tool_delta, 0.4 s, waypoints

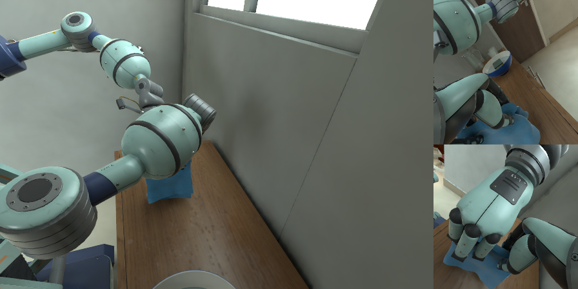R -63 410 532, 3 100 -9, -37 10 92, 11, tips 15 30 125, 21 55 127, 4 55 126, -13 48 122. L -135 410 493, 3 100 -9, -37 9 92, 12, tips 14 -30 125, 22 -58 126, 4 -58 126, -13 -52 122. Camera 548, 6 53 84, 99 -11 0

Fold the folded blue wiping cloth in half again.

R500482500534500500489t500507499i500496499m500499500r500499499 L501483499533501500488t501494499i500504499m500501499r501501499
